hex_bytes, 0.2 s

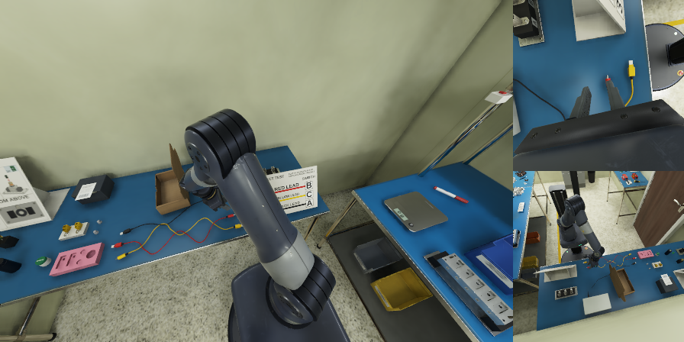R -133 655 405, 37 92 15, 40 -1 -92, 31. Base. Camera 737, 0 73 68, 100 0 0

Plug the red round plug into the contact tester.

77A89A88B7C68398D4B70800800800
